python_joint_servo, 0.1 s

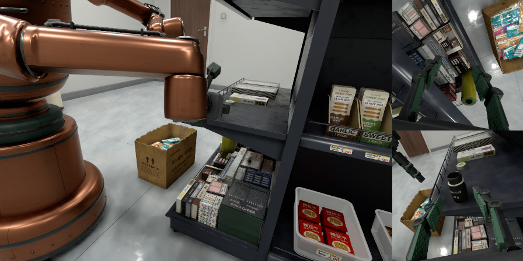R joints 68 13 -37 50 112 -63 98, 716 178 625, -12 94 -31, 99 13 0, 64. L joints 25 78 -36 132 50 -83 105, 512 411 589, 16 17 -97, -72 69 0, 65. Torso joints 180. Camera 906 -386 802, -36 85 -40, 91 41 5
right.servo_j([1.192, 0.235, -0.653, 0.871, 1.958, -1.097, 1.706])
right.gripper.move(0.064)
left.servo_j([0.444, 1.362, -0.633, 2.306, 0.876, -1.448, 1.837])
left.gripper.move(0.065)
torso.move(0.180)

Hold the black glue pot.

right.servo_j([1.227, 0.157, -0.644, 0.756, 1.941, -1.089, 1.661])
